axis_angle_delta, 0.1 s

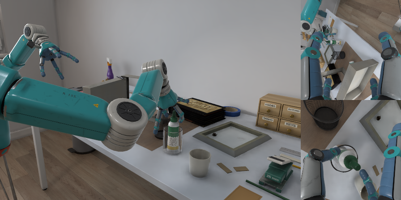R 628 -334 143, 46 -4 -89, -9 -100 0, 57, tips 0 -35 123, 92 0 112, 0 35 123, -96 0 109. L 408 90 310, 9 -77 -64, -95 13 -29, 126, tips 0 73 123, 73 0 123, 0 -73 123, -73 0 123. Camera -26 -837 464, 69 66 -29, 69 -72 0

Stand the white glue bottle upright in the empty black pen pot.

right position: 0.0 -0.1 -0.5; gripper: 4.7; thumb: 0.0 0.6 0.0; index: 0.4 0.0 -0.4; middle: 0.0 -0.7 0.0; ring: 0.0 0.0 0.0
